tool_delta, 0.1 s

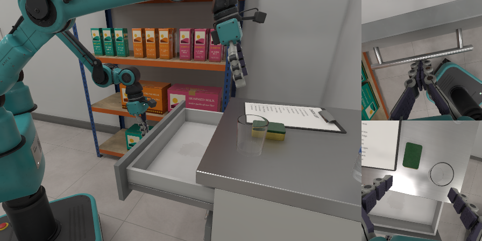R 173 156 608, 33 94 -11, -31 0 -95, 116. L -147 446 822, 19 98 -7, -33 -1 -94, 0. Camera 1206, 0 42 91, 100 0 0

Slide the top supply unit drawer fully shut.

R500500500500500500500 L563500514500512500500
